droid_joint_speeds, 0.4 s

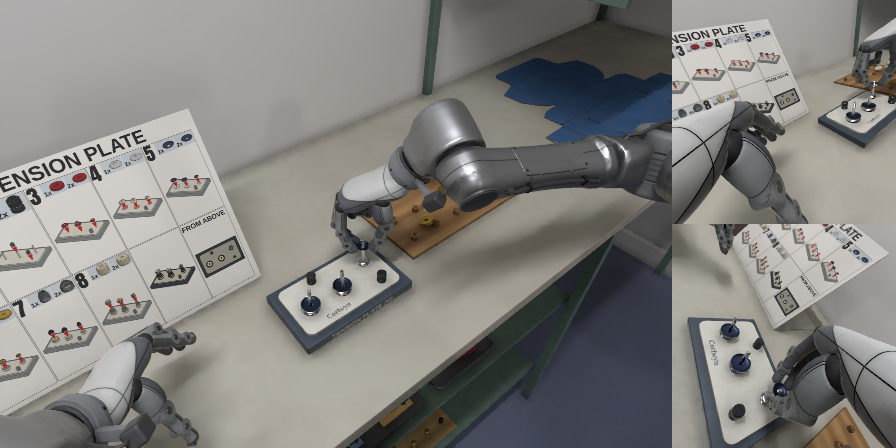R joints 38 63 -40 133 54 -70 36, 560 -206 74, 0 0 -100, 82 57 0, 16, tips 16 33 134, 26 65 135, 6 65 135, -11 45 64. L joints 62 75 -72 117 -106 26 -134, 532 127 78, -6 -45 -89, -91 40 -15, 104, tips 9 10 133, 25 -112 135, 6 -113 135, -11 -113 131. Torso joints 679. Base. Camera 189 160 601, 56 -47 -68, -67 -74 -4

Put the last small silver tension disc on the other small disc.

[-0.01, 0.00, 0.00, 0.00, -0.01, 0.01, 0.00, 0.99, 0.000, 0.000, 0.000, 0.000, 0.000, 0.000, 0.000, 0.000, 0.000, 0.000, 0.000, 0.000, 0.00, 0.00, 0.00, 0.00, 0.00, 0.00, 0.00, 0.00, 0.000, 0.000, 0.000, 0.000, 0.000, 0.000, 0.000, 0.000, 0.000, 0.000, 0.000, 0.000, 0.000, 0.000, 0.000, 0.000]
